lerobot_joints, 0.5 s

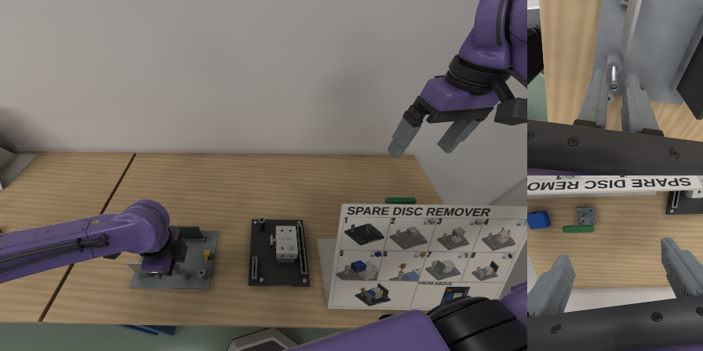R joints 169 81 47 115 9 -164 116, 353 -383 383, 0 0 -100, 10 99 0, 94. L joints 101 52 68 132 -67 -90 1, 360 146 97, 0 0 -100, 97 -25 0, 20. Torso joints 797. Base. Camera 125 -19 659, 63 -16 -76, -24 -97 0
{"right_j1.pos": 169.3, "right_j2.pos": 81.4, "right_j3.pos": 47.3, "right_j4.pos": 114.7, "right_j5.pos": 9.4, "right_j6.pos": -163.7, "right_j7.pos": 115.6, "right_grip.pos": 100, "left_j1.pos": 101.1, "left_j2.pos": 52.0, "left_j3.pos": 68.1, "left_j4.pos": 131.7, "left_j5.pos": -66.9, "left_j6.pos": -90.3, "left_j7.pos": 0.9, "left_grip.pos": 21, "t1.pos": 796.6, "forward.pos": 0.0, "left.pos": 0.0, "turn_left.pos": 0.0}

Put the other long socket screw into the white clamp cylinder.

{"right_j1.pos": 169.3, "right_j2.pos": 81.4, "right_j3.pos": 47.3, "right_j4.pos": 114.7, "right_j5.pos": 9.4, "right_j6.pos": -163.7, "right_j7.pos": 115.6, "right_grip.pos": 100, "left_j1.pos": 101.0, "left_j2.pos": 51.9, "left_j3.pos": 68.1, "left_j4.pos": 131.6, "left_j5.pos": -67.0, "left_j6.pos": -90.3, "left_j7.pos": 0.9, "left_grip.pos": 0, "t1.pos": 796.6, "forward.pos": 0.0, "left.pos": 0.0, "turn_left.pos": 0.0}
